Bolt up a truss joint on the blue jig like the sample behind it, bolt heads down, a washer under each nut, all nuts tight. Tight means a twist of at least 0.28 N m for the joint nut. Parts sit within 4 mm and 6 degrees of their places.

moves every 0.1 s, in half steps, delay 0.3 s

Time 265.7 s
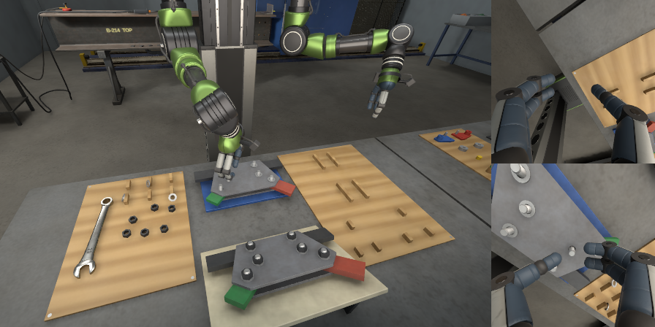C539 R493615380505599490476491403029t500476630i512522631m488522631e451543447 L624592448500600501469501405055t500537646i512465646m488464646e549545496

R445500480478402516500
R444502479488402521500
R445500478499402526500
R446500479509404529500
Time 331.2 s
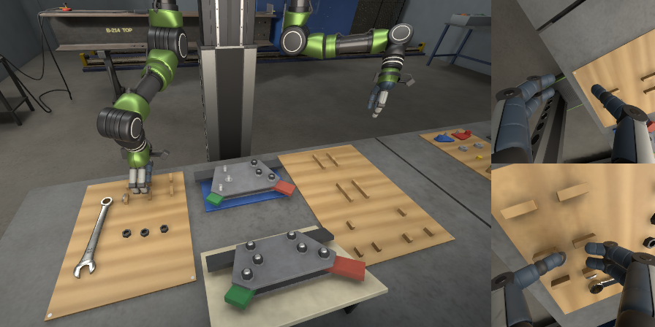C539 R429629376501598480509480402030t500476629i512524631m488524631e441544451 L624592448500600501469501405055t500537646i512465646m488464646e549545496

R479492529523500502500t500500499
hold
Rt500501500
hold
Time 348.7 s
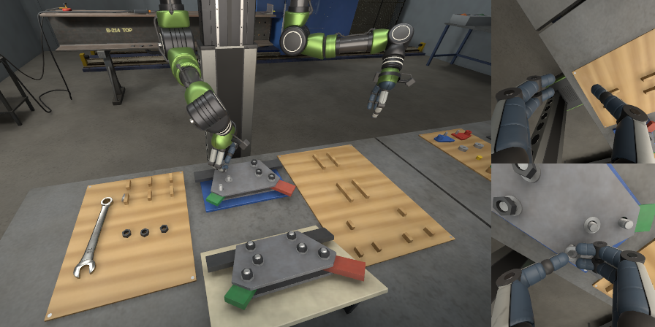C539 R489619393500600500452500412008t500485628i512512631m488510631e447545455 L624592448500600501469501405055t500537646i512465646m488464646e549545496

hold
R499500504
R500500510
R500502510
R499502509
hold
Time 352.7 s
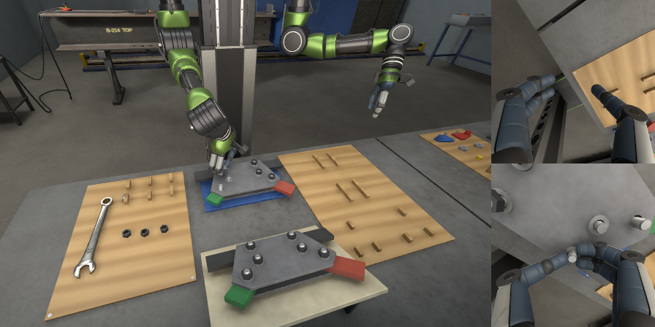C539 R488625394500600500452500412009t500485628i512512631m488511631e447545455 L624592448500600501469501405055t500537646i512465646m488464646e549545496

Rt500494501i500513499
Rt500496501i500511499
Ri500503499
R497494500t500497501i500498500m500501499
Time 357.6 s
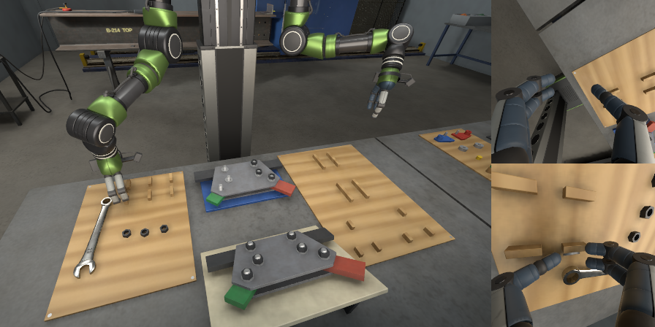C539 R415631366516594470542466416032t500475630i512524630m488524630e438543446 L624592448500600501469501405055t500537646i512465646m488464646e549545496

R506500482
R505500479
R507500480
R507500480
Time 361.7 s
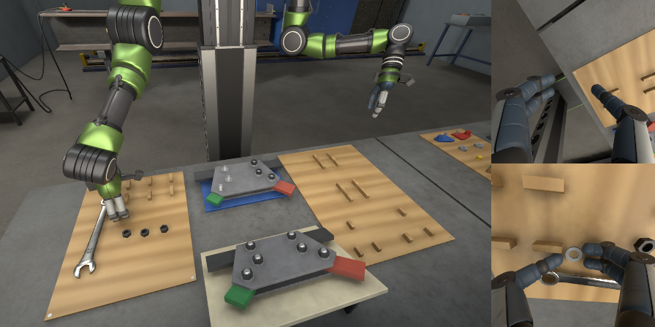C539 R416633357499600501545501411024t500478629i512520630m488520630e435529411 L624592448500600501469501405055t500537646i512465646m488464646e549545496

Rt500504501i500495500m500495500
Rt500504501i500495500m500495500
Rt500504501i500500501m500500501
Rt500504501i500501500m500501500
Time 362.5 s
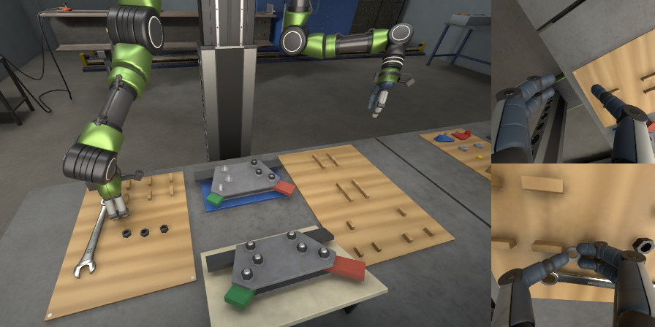C539 R417633357499600500545501411010t500487629i512514632m488514631e435529411 L624592448500600501469501405055t500537646i512465646m488464646e549545496

R501486506i500492496
R501482506m500493497
R500480503
R500482503
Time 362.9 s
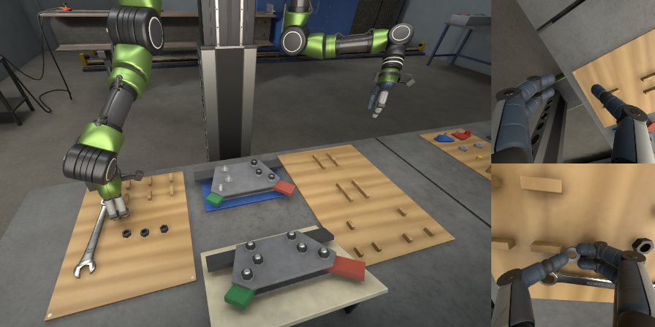C539 R417633357500600500545500411010t500485629i512512631m488512631e436530413 L624592448500600501469501405055t500537646i512465646m488464646e549545496

hold
R499492502
hold
hold
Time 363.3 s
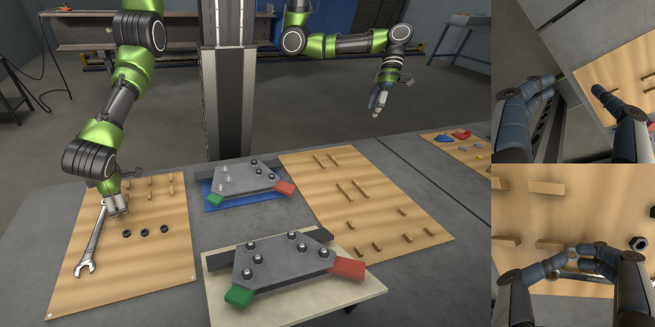C539 R417631358500600500545500411010t500485629i512512631m488512631e436531416 L624592448500600501469501405055t500537646i512465646m488464646e549545496

hold
hold
hold
R502460501500498500500
R507426500500496500500
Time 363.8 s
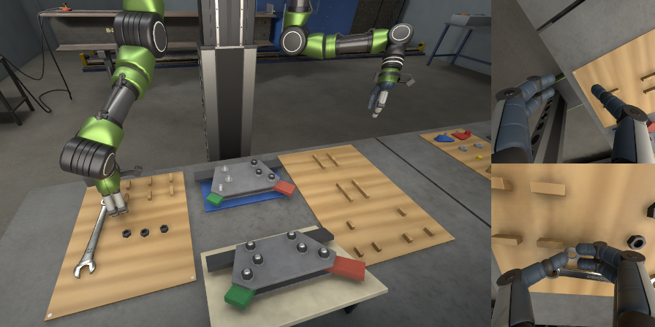C539 R417630357500600500545500411010t500485629i512512631m488512631e436532416 L624592448500600501469501405055t500537646i512465646m488464646e549545496

R533412506499486502500
R564422514497474500500
R594446523497464500500
R615470528497456500500
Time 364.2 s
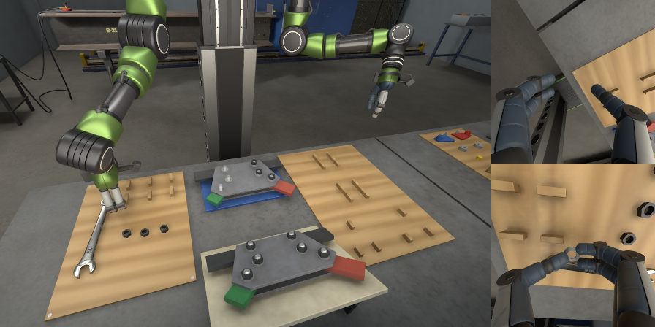C539 R417624357500600500546500411010t500485629i512512631m488512631e437534419 L624592448500600501469501405055t500537646i512465646m488464646e549545496

R625486531500452500500
R628494531503448500500
R625498528503448500500
R625500525503448500500
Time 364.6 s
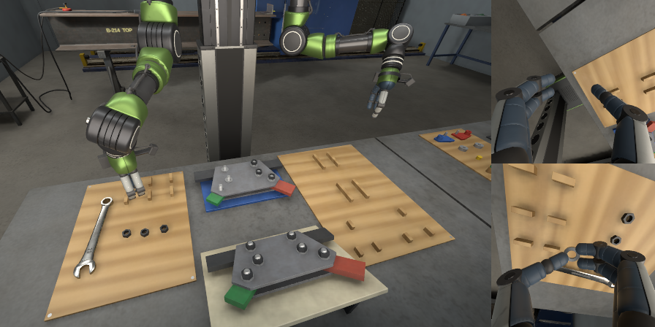C539 R434615361499600498565499424010t500485629i512512631m488512631e444540432 L624592448500600501469501405055t500537646i512465646m488464646e549545496

R625500525503448500500
R626498524501448498500
R627498525501450498500
R629500526500450497500
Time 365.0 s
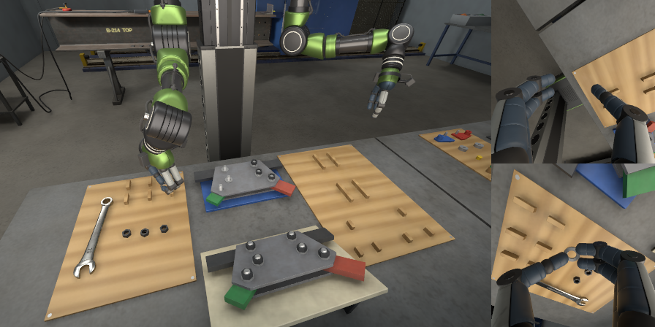C539 R454615365499600500584501445010t500485629i512512631m488512631e450541437 L624592448500600501469501405055t500537646i512465646m488464646e549545496

R629500526500450497500
R623498524500452497500
R589498520500464500500
hold
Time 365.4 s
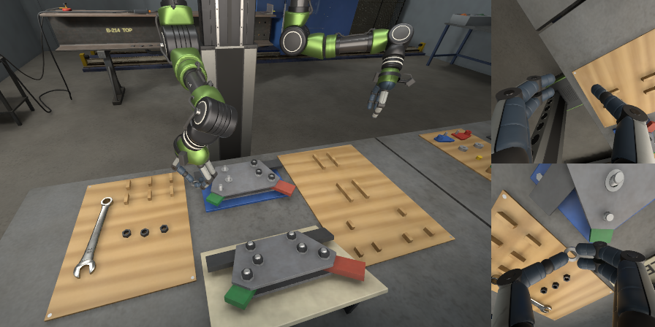C539 R472615368499600500595501467010t500485629i512512631m488512631e454541439 L624592448500600501469501405055t500537646i512465646m488464646e549545496

R518498506
hold
hold
R499498502500500497500
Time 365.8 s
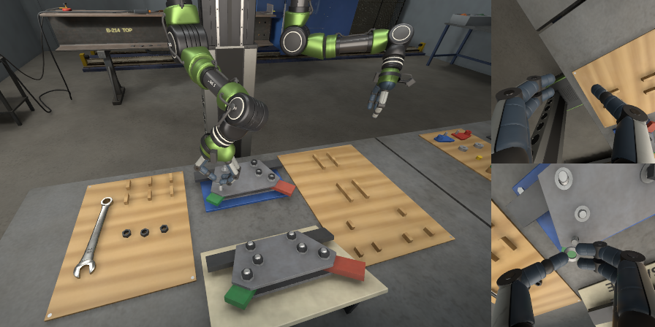C539 R486615371499600500599501485010t500485629i512512631m488512631e459541440 L624593448500600501469501405055t500537646i512465646m488464646e549545496

hold
hold
R501506506
R505514511
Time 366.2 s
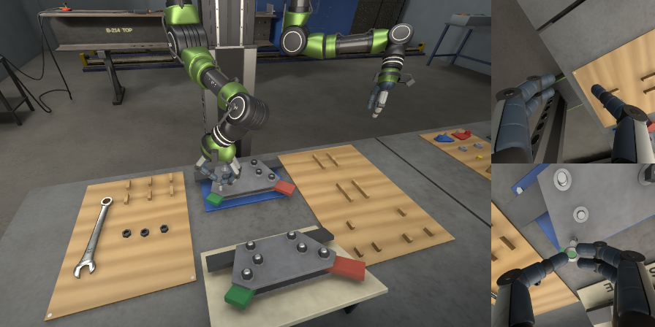C539 R486615371499600500599501486010t500485629i512512631m488512631e459541440 L624592448500600501469501405055t500537646i512465646m488464646e549545496

R507518515
R507520515
R503518510
R501516506
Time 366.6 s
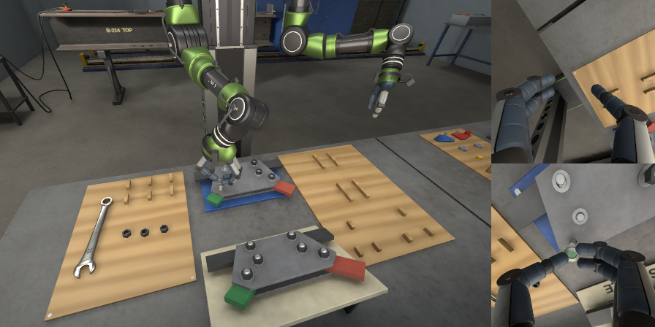C539 R487617372500600500599500486010t500485629i512512631m488512631e459541440 L624592448500600501469501405055t500537646i512465646m488464646e549545496

hold
hold
hold
hold
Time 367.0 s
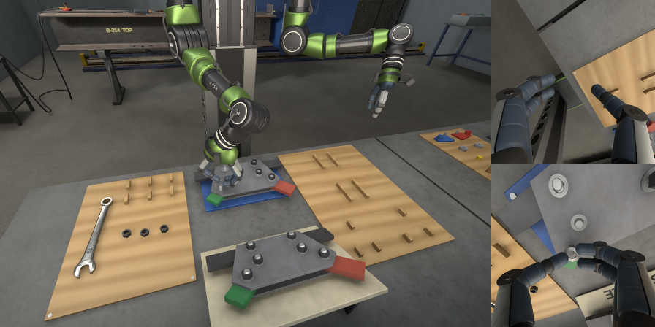C539 R488619373500600500599500486010t500485629i512512631m488512631e459541440 L624592448500600501469501405055t500537646i512465646m488464646e549545496

hold
hold
R497500500
R494498501
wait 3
R499500502
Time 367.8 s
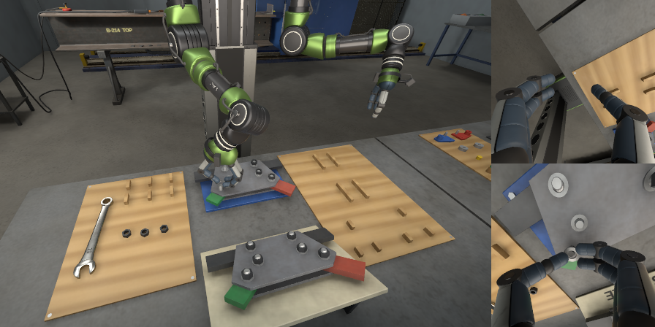C539 R488620373500600500599500486010t500485629i512512631m488512631e459541440 L624592448500600501469501405055t500537646i512465646m488464646e549545496

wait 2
R497500500
R497502500
R498504499
R498504499
R498504499
R497504498
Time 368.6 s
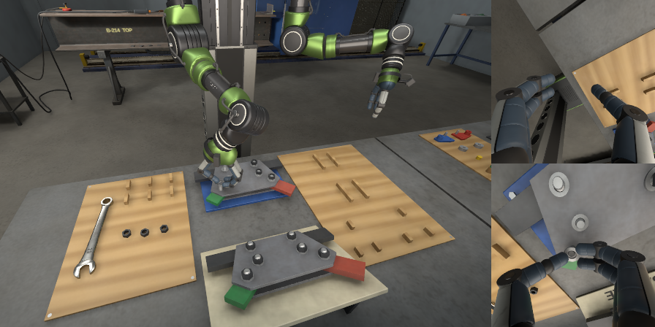C539 R487620373500600500599500486010t500485629i512512631m488512631e459541440 L624592448500600501469501405055t500537646i512465646m488464646e549545496

R497504498
R497504498
R498504499
R500504500
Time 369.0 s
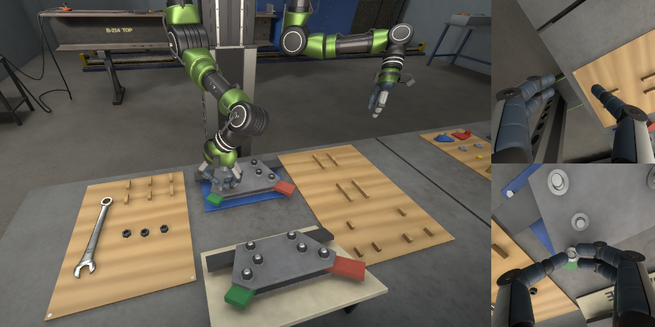C539 R487621372500600500599500486010t500485629i512512631m488512631e460541440 L624592448500600501469501405055t500537646i512465646m488464646e549545496

hold
hold
hold
R497502500
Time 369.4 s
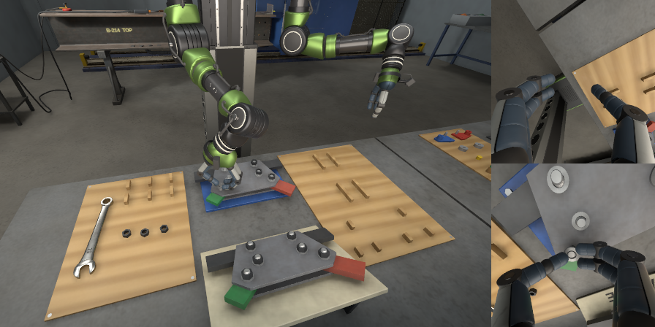C539 R487621372500600500599500486010t500485629i512512631m488512631e460540439 L624592448500600501469501405055t500537646i512465646m488464646e549545496

R497504500
R497508500
R498510499
R498512499
R498512499
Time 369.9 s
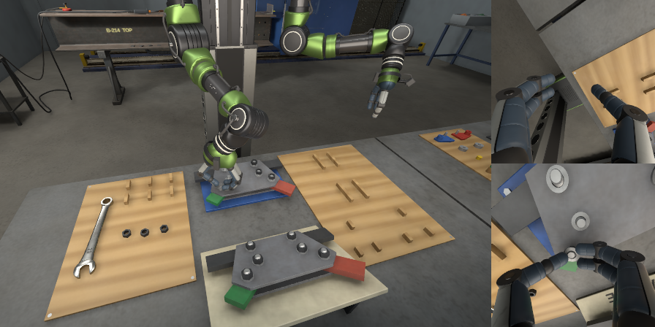C539 R487622372500600500599500486010t500485629i512512631m488512631e460540439 L624592448500600501469501405055t500537646i512465646m488464646e549545496

Rt500509495i500494497
hold
hold
hold
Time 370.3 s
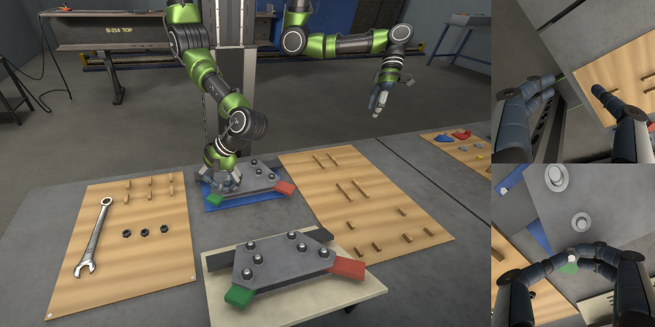C539 R487624372500600500599500486010t500485629i512512631m488512631e460540438 L624592448500600501469501405055t500537646i512465646m488464646e549545496

Rt500507497i500495498m500495498
Rt500502499i500498499m500498499
Rt500499500i500501500m500501500
Rt500498500i500502500m500502500
Rt500496500i500504500m500504500
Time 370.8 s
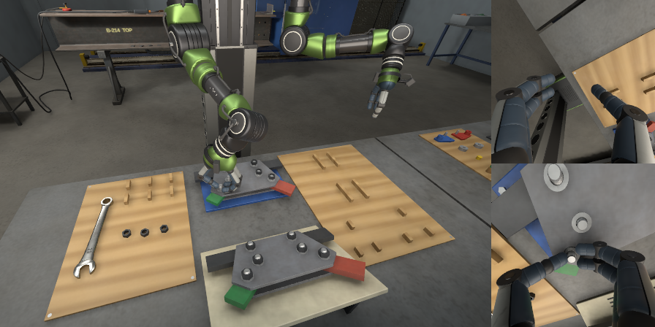C539 R487624372500600500599500486010t500485629i512512631m488512631e460540438 L624592448500600501469501405055t500537646i512465646m488464646e549545496

Rt500495500i500505500m500505500
Rt500493500i500509500m500509500
Rt500496500
hold
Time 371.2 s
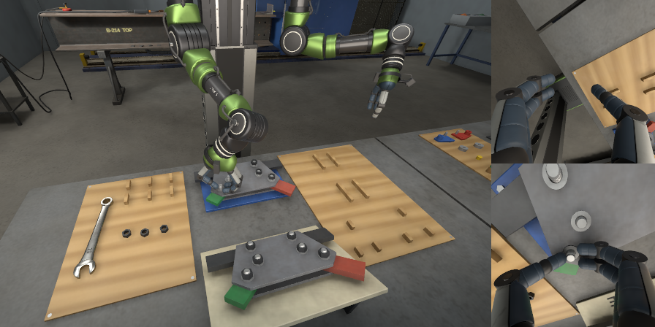C539 R487624371500600500599500486015t500482629i512514631m488514631e461540438 L624592448500600501469501405055t500537646i512465646m488464646e549545496

hold
R497494500500502500500
R492464497500510500500
R486434492498524499500
R471432486492548494500
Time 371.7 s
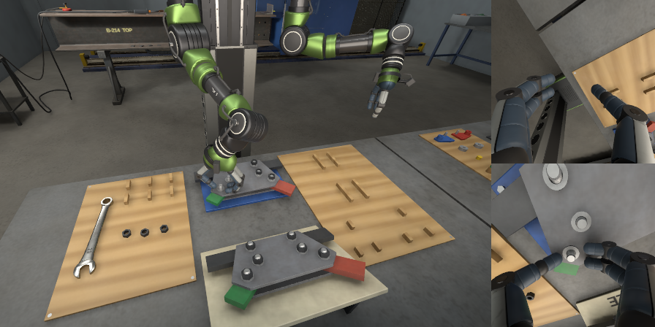C539 R487624372500600500599500486028t500477629i512522631m488522631e460540438 L624592448500600501469501405055t500537646i512465646m488464646e549545496

R458452480485570489500
R446476479480586483500
R441490475478592482500
R438496473480596480500
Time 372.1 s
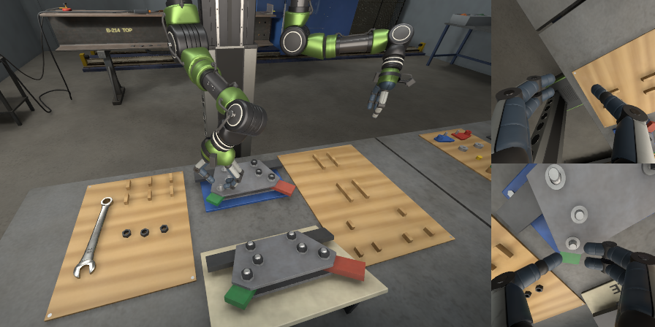C539 R486617370501600498597499475028t500477629i512522631m488523631e459541439 L624593448500600501469501405055t500537646i512465646m488464646e549545496

R439498471484596481500
R439498468490598483500
R440498467496598482500
R440500467502600484500
